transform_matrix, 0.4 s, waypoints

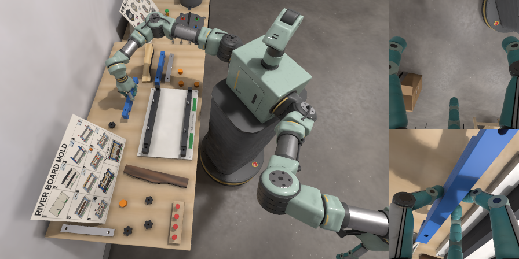R 525 -436 76, 0 0 -100, -78 63 0, 25, tips 0 -26 147, 13 12 144, -13 12 144. L 186 579 313, 0 0 -100, 0 -100 0, 142, tips 0 82 147, 71 -41 147, -71 -41 147. Base. Camera 564 320 1002, -22 -37 -90, -84 54 -1
right matrix: -0.632 -0.775 -0.001 0.525 -0.775 0.632 0.001 -0.436 0.000 0.002 -1.000 0.076; gripper: 0.025; thumb: 0.000 -0.026 0.147; index: 0.013 0.012 0.144; middle: -0.013 0.012 0.144
left matrix: 1.000 0.000 -0.002 0.186 0.000 -1.000 -0.001 0.579 -0.002 0.001 -1.000 0.313; gripper: 0.142; thumb: 0.000 0.082 0.147; index: 0.071 -0.041 0.147; middle: -0.071 -0.041 0.147
base: 0.000 0.000 0.000

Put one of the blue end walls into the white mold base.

right matrix: -0.632 -0.775 -0.003 0.526 -0.775 0.632 0.001 -0.432 0.001 0.003 -1.000 0.141; gripper: 0.010; thumb: 0.000 -0.015 0.144; index: 0.010 0.006 0.143; middle: -0.011 0.007 0.143
left matrix: 1.000 0.000 -0.001 0.186 0.000 -1.000 -0.001 0.580 -0.001 0.001 -1.000 0.312
base: 0.000 0.000 0.001
